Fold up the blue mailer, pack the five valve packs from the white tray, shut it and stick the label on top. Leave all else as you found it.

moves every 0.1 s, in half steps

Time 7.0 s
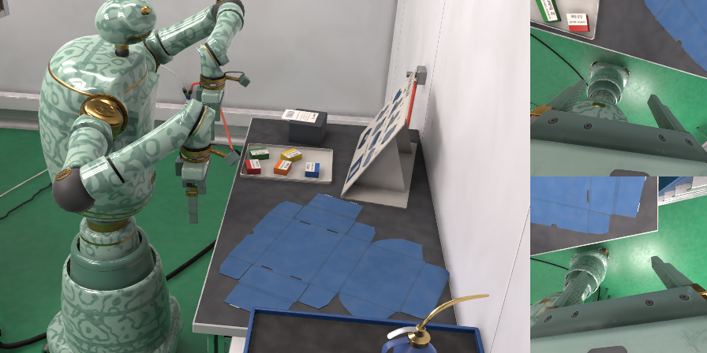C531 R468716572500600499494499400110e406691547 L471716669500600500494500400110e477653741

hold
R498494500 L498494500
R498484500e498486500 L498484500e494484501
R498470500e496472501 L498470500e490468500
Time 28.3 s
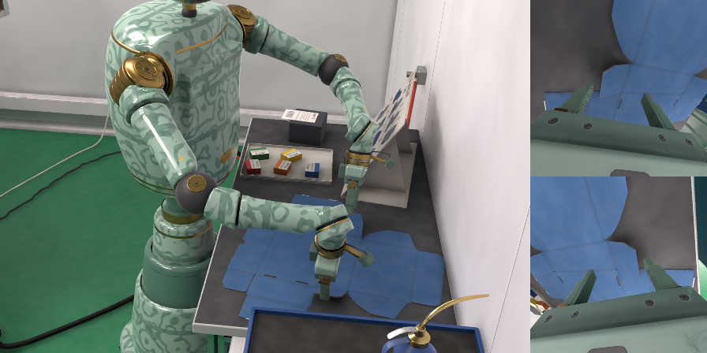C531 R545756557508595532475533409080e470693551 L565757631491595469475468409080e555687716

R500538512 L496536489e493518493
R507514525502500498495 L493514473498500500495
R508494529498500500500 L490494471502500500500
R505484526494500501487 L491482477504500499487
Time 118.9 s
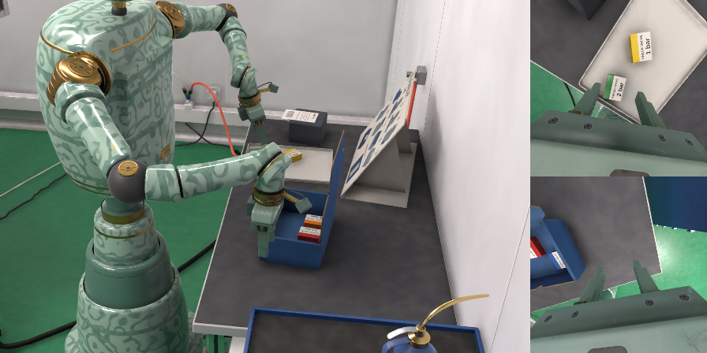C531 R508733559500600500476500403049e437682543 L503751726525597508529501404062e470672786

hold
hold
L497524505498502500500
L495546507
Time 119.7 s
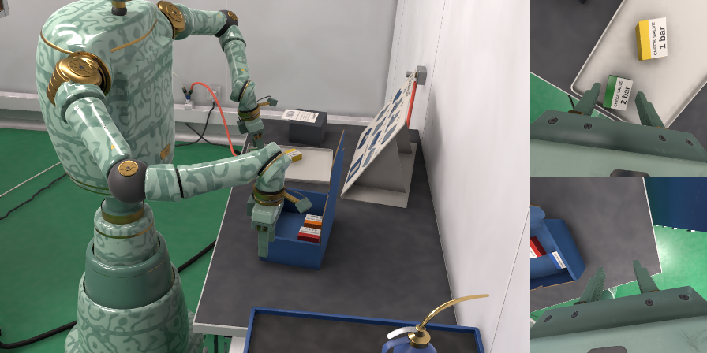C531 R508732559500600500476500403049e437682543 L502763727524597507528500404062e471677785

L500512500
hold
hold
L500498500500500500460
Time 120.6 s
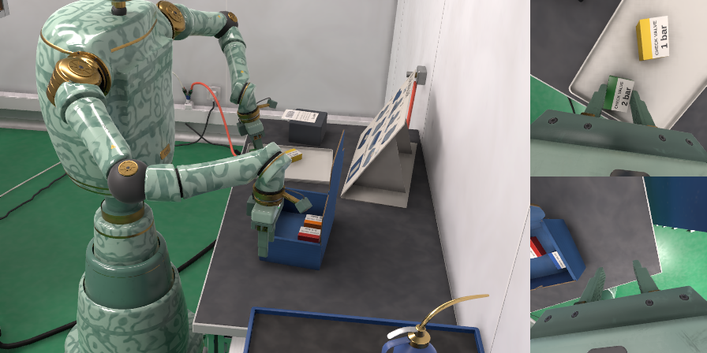C531 R508732559500600500476500403049e437682543 L502764727525597507528500404041e471678785

hold
hold
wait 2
L500444500500504500500
L499392496500508500500
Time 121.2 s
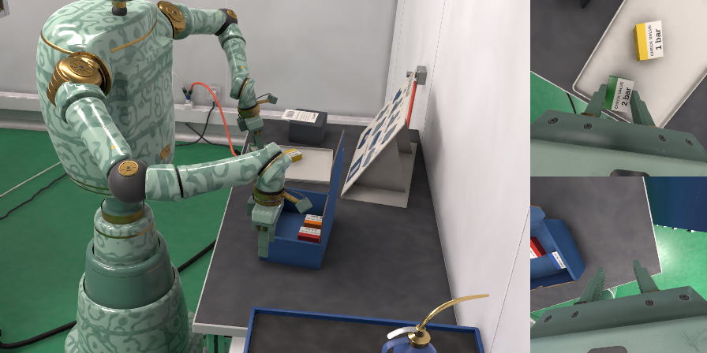C531 R508733559500600500476500403049e437682543 L503757726525597506526499403041e470676786

L503374475500518500500
L508392446500526500500
L517432411502528500500e563516455
L524470381502530500500
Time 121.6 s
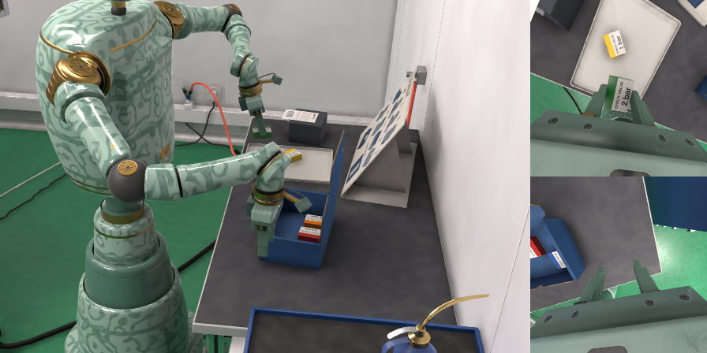C531 R508732559500600500476500403049e437682543 L505739713526597502508500400041e475672784

L527490366500530500500
L524496365498530500500
L524496365500530500500
L524496365500528498500
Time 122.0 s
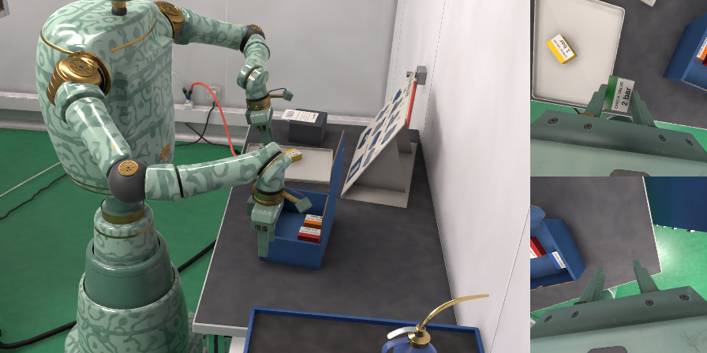C531 R508732559500600500476500403049e437682543 L511738684525597497487500401041e493681761

L524496365498524498500
L524496365498518498500
L523496367
L523496369
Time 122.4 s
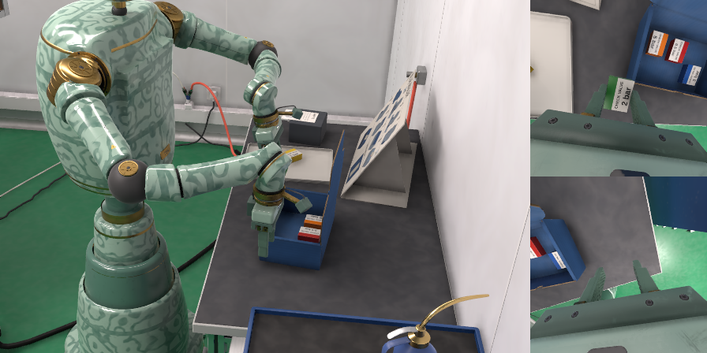C531 R508732559500600500476500403049e437682543 L516738656525597495477501403041e503685735

L525496369498502500500
L525498367
L523506369
L523524379
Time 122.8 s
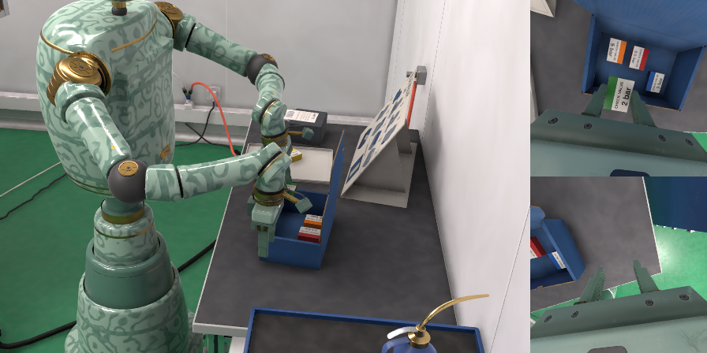C531 R508733559500600500476500403049e437682543 L522739628524597495476501403041e503685707

L516566415
L510602455496498499500
L505602485
L502582500
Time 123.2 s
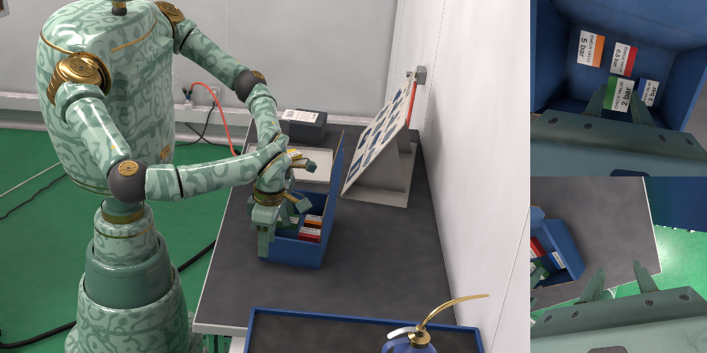C531 R508732559500600500476500403049e437682543 L523758619524597494476500403041e495692692

L501556504
L500538502500500498511
L500518502
hold
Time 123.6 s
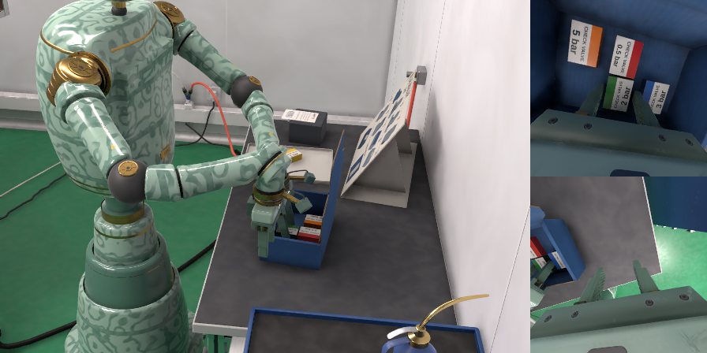C531 R508732559500600500476500403049e437682543 L523764619525597494476500403052e492696691

hold
hold
L500500502
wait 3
L498446502
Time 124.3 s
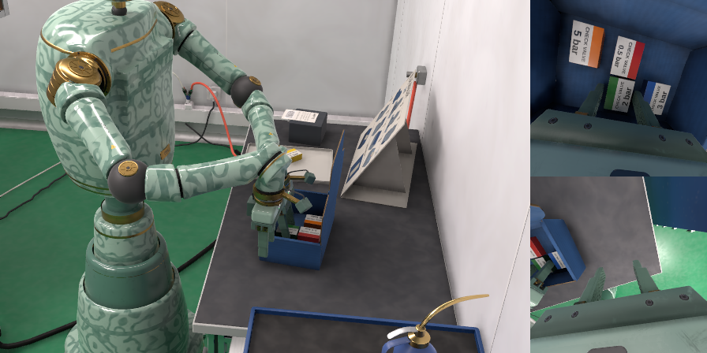C531 R508733559500600500476500403049e437682543 L523765620525597494476500403052e492696692

L500394508
L503378534e545450550
L503400569500500500503
L506440603
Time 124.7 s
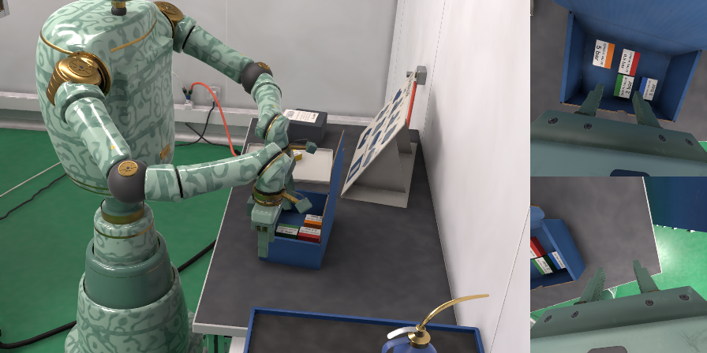C531 R508733559500600500476500403049e437682543 L524743626526596493476499403054e500688702

L508478625502500502504
L508498633502500502500
L508502635502496502503
L507504637502480502500
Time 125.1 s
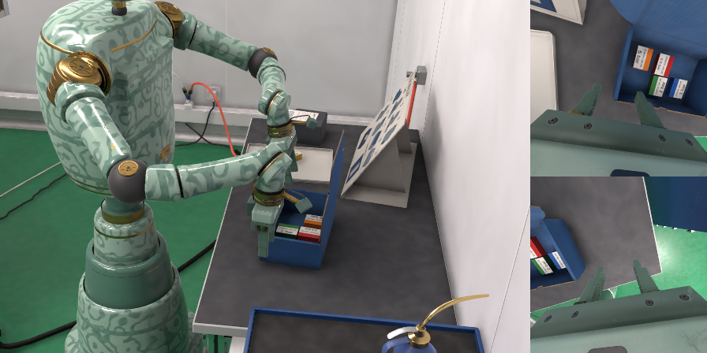C531 R508733559500600500476500403049e437682543 L525741653525597493477499403061e503687728

L507506637500460502500
L507506639500450500500
L507504639502446502500
L505506640502446502500
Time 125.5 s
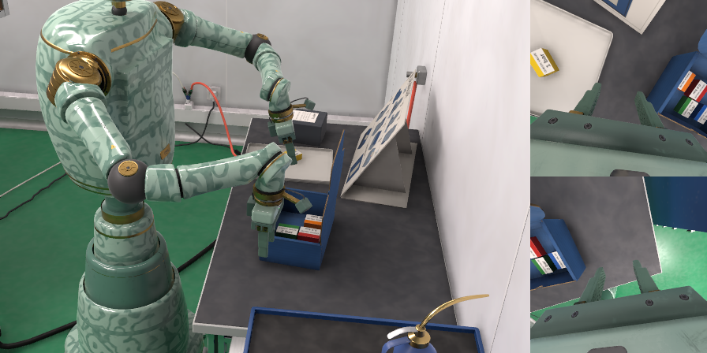C531 R508732559500600500476500403049e437682543 L527742681526597502509499400061e498684751

L505506640500446502500
L507506639500446502500
L506510635502446502500
L505532621502452500500
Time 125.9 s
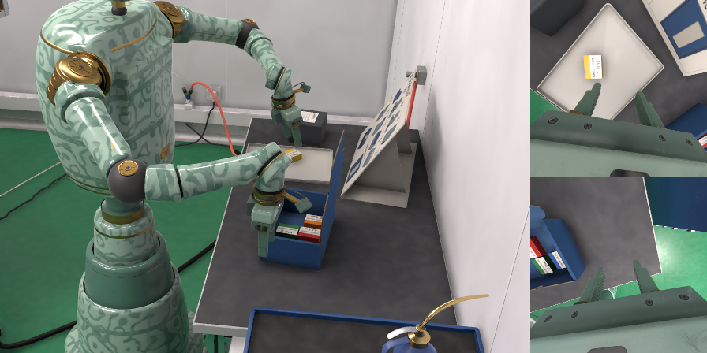C531 R508732559500600500476500403049e437682543 L528743707523597510542499409061e488678770

L504552601500460500500
L502540561500478500500
L500514522
hold
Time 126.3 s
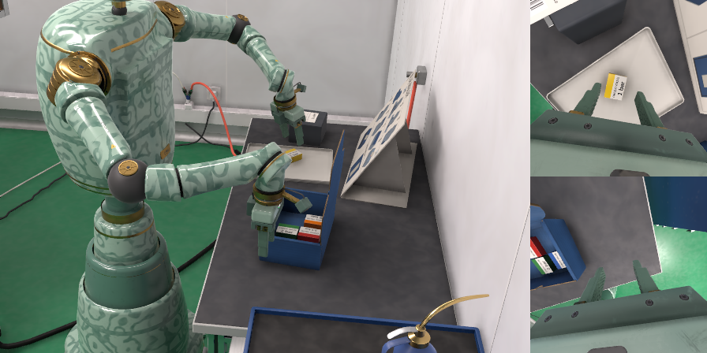C531 R508732559500600500476500403049e437682543 L528751724520597515562499422061e482678776

hold
hold
L499524504
L499548506502502500500
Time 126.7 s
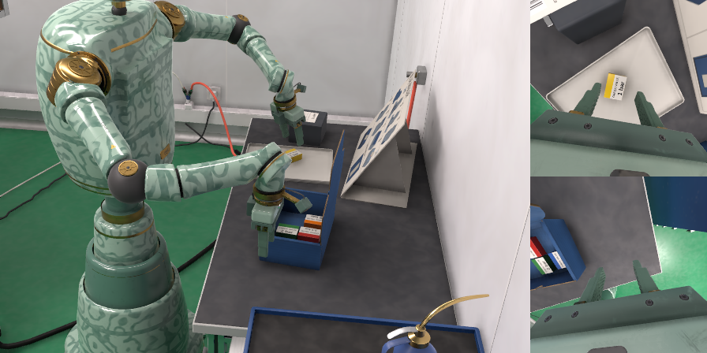C531 R508732559500600500476500403049e437682543 L528752725520597516562499421061e482679776

L499556504
L500548500
L498536500
L498524500
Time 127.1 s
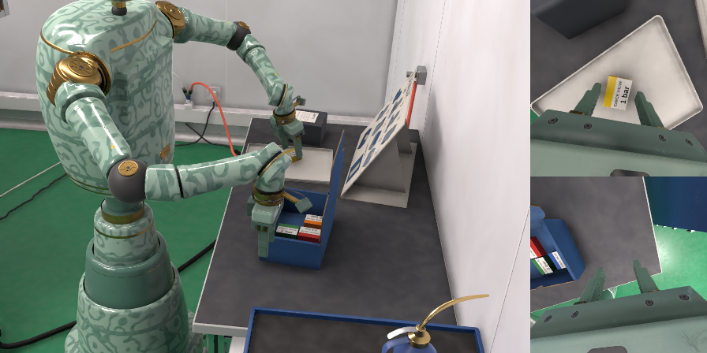C531 R508732559500600500476500403049e437682543 L528763725521597516561500421061e482683774

L500512500
L500504500
hold
L498498500500500500460
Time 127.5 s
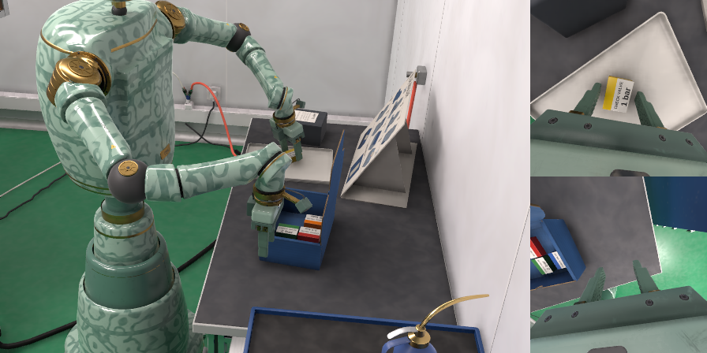C531 R508732559500600500476500403049e437682543 L528765725521596516561500421061e482684773

L498498500500500500460
L500498500500500500460
L500500500498500500490
L500500500498500500490
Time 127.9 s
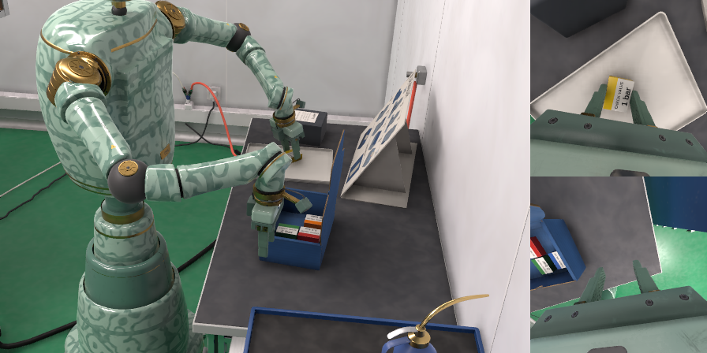C531 R508732559500600500476500403049e437682543 L528764725521597516561500421041e482684774

L498498500500500500490
hold
hold
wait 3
L500446500500508500500
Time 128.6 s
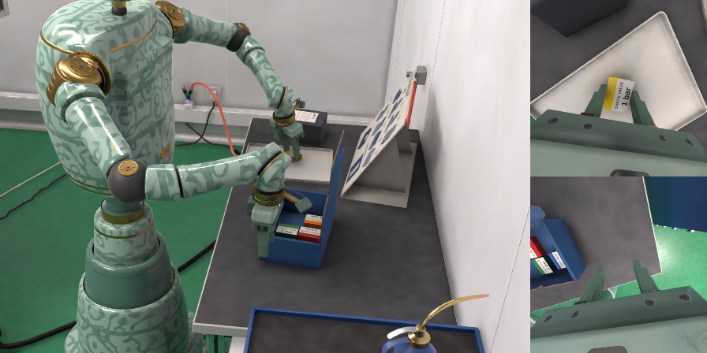C531 R508733559500600500476500403049e437682543 L528764725520597516561500421041e482684774

L499394496500520500500
L500376478502536500500
L499392451502548500500
L499428413502556500500
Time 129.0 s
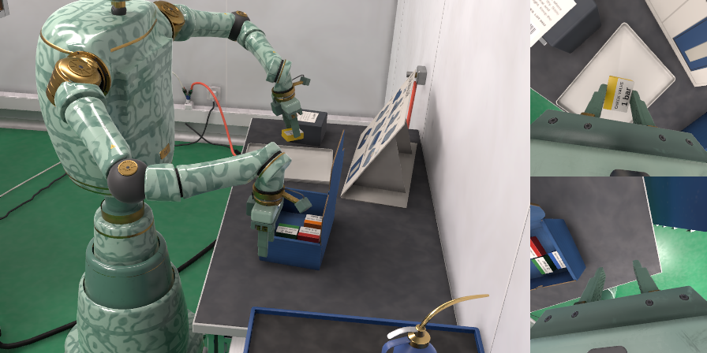C531 R508732559500600500476500403049e437682544 L528740718525596510536500407041e482676777

L497468382500558500500
L498490368500556500500
L498494366500556500500e555522416
L496494366500556500500
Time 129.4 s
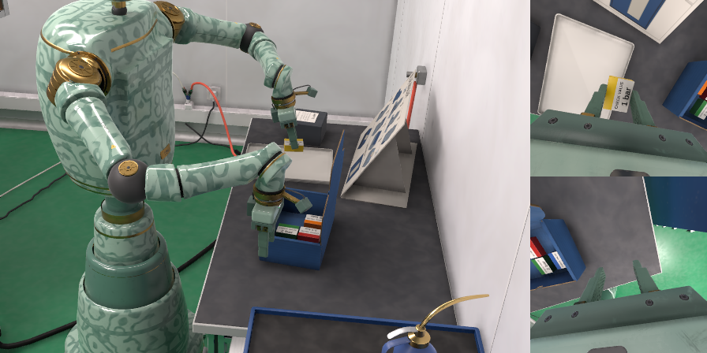C531 R508732559500600500476500403049e437682543 L528738694525597501501501400041e493680762

L495496369500550498500
L495498369498532498500
L495496371
L497496370
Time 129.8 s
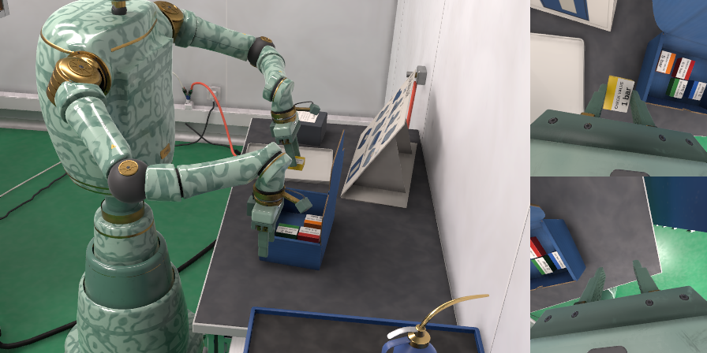C531 R508732559500600500476500403049e437682544 L528738663525597494476500403041e501684741

L497498370
L495510373
L495528383
L496566419498500500500
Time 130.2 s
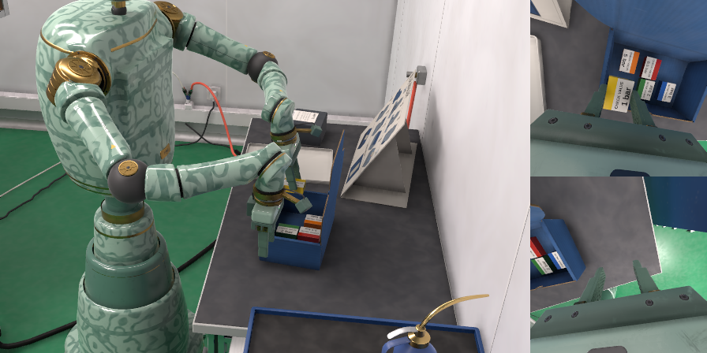C531 R508733559500600500476500403049e437682544 L527742637525597495476501403041e503686714

L498598460
L500600488
L502582498498498498500
L500556502
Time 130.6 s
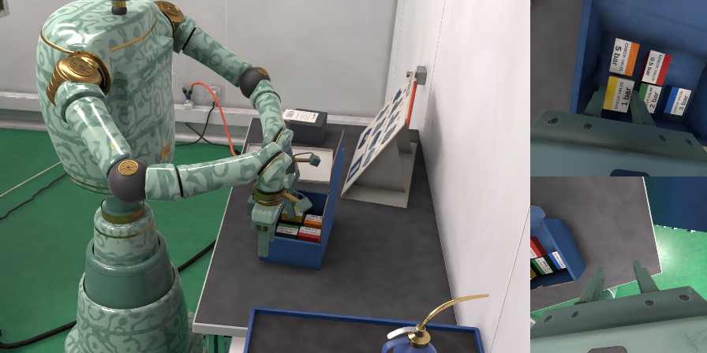C531 R508732559500600500476500403049e437682544 L527761634525597494476500403041e497695707

L501536504500500498511
L499518504500500500500
hold
hold
L500496500
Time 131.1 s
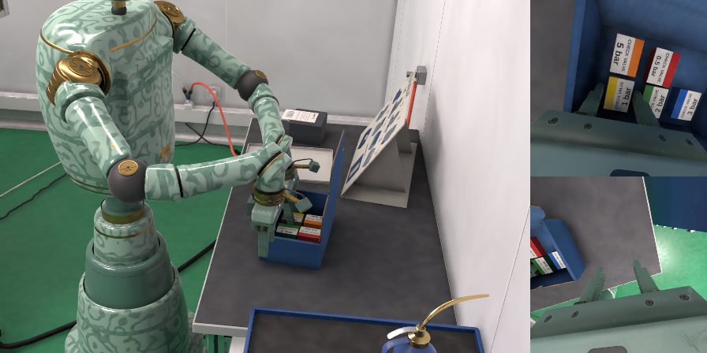C531 R508732559500600500476500403049e437682544 L527765634525597494476500403052e496697706

L500470500
L500440500
L500410502
L498394502
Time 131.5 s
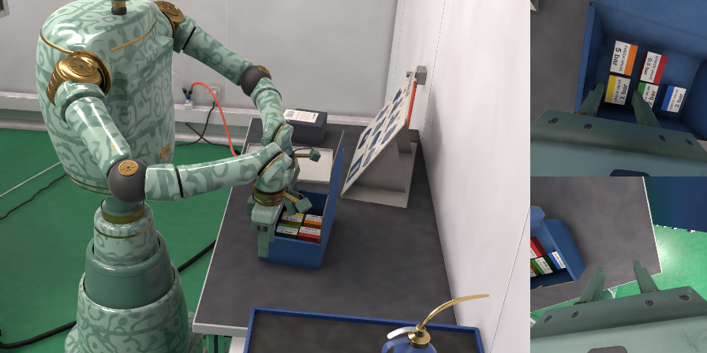C531 R508733559500600500476500403049e437682544 L527754634525597494477500403052e499693708

L498396502
L500414502
L500448502
hold
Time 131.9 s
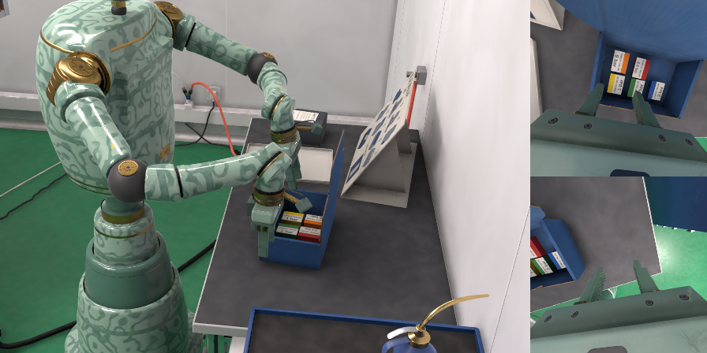C531 R508732559500600500476500403049e437682544 L527736634525597494477500403052e503685709

hold
hold
R511472522498476498500 L500496510514522487500
R523444544493452495503 L500494520528542476500
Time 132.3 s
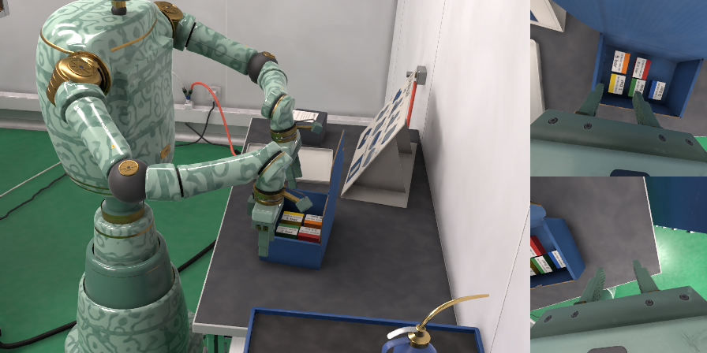C531 R508731560500600500482500402049e438681544 L527736635528596496471504404052e503684709

R530430557493442495500 L501494524533550471500
R529432555493442495500 L503496524535552471500
R529432553493440495500e540480525 L502496522535552471500
R527434554493440495500 L502494522535550473500
